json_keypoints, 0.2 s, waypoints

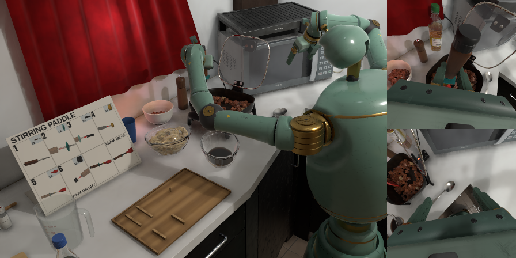R 441 -201 1194, 48 -12 -87, -26 -96 -1, 98. L 700 115 1190, 50 -65 -57, -79 -62 1, 26. Base. Camera -498 1089 1801, 69 -51 -51, -63 -77 -8
{"right": {"points": [383.4, -186.9, 1297.9, 456.6, -144.3, 1194.3, 425.4, -258.5, 1193.0]}, "left": {"points": [639.9, 192.8, 1258.3, 681.9, 100.4, 1190.2, 718.3, 129.0, 1189.6]}, "base": [0.0, 0.0, 0.000]}

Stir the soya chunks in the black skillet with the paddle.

{"right": {"points": [383.3, -187.2, 1297.9, 456.5, -144.6, 1194.3, 425.3, -258.8, 1193.0]}, "left": {"points": [654.1, 201.8, 1258.0, 693.9, 110.7, 1190.1, 711.5, 120.5, 1190.2]}, "base": [0.0, -0.1, 0.000]}
